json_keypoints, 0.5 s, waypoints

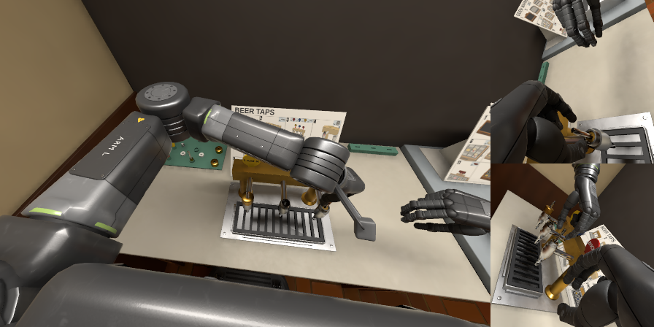R 252 -387 222, 14 38 -91, 31 86 40, 26, tips 15 26 124, 24 67 126, 7 68 126, -10 40 66, -21 39 60. L 280 -196 229, 5 -3 -100, -42 90 -5, 16, tips 15 -25 124, 15 -68 125, 7 -43 74, -10 -41 65, -21 -39 59. Base. Head 7 52. Camera 75 5 626, 60 8 -80, 12 -99 -1
{"right": {"points": [235.0, -432.6, 331.4, 244.2, -406.8, 212.3, 258.8, -367.0, 231.0], "thumb": [15.1, 26.1, 124.2], "index": [23.7, 67.0, 125.6], "middle": [6.6, 67.7, 125.6], "ring": [-10.3, 40.2, 65.7], "little": [-21.1, 39.0, 59.6]}, "left": {"points": [274.5, -192.4, 348.7, 272.8, -179.7, 228.1, 287.9, -211.8, 229.7], "thumb": [15.4, -25.3, 124.1], "index": [15.3, -68.5, 125.2], "middle": [6.7, -43.2, 74.0], "ring": [-10.2, -40.7, 65.2], "little": [-21.3, -39.1, 59.4]}, "base": [0.0, 0.0, 0.000], "head": [0.119, 0.902]}

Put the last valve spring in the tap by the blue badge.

{"right": {"points": [234.9, -432.5, 331.4, 244.1, -406.8, 212.3, 258.7, -367.0, 231.0], "thumb": [15.0, 25.3, 124.2], "index": [23.7, 66.4, 125.6], "middle": [6.6, 67.8, 125.6], "ring": [-10.3, 40.1, 65.6], "little": [-20.9, 38.9, 59.6]}, "left": {"points": [281.5, -174.9, 381.5, 277.4, -160.9, 261.1, 292.4, -192.9, 262.1], "thumb": [15.5, -25.1, 124.2], "index": [15.3, -68.3, 125.1], "middle": [6.6, -43.4, 73.4], "ring": [-10.3, -39.7, 66.1], "little": [-21.2, -39.2, 59.3]}, "head": [0.116, 0.902]}
